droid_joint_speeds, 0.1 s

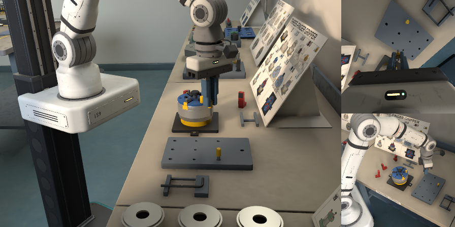R joints 2 26 105 0 48 21, 573 -19 139, 1 0 -100, -39 -92 0, 11. Torso joints 524. Base. Camera 981 -771 468, -53 75 -39, 83 56 -5

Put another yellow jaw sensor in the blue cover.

[-0.26, -0.51, 0.57, 0.00, -0.07, 0.26, 1.00, 0.000, 0.000, 0.000, 0.00]
